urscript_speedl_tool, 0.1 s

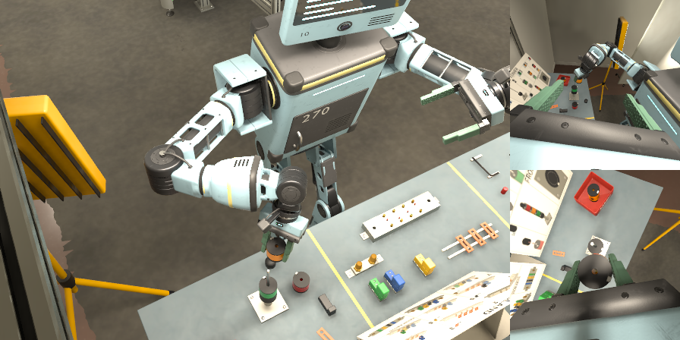R 31 1118 567, -18 92 -34, -89 0 46, 49. L 387 804 728, -92 34 -19, -19 1 98, 110. Base. Camera 1376, -1 80 59, 100 2 0

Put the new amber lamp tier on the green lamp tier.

speedl(in_tool([0.104, 0.003, 0.044, 0.00, 0.00, 0.00]), a=5) # right
rq_move(165) # right
speedl(in_tool([0.000, 0.000, 0.000, 0.00, 0.00, 0.00]), a=5) # left
rq_move(0) # left
set_base([0.000, 0.000, 0.00])
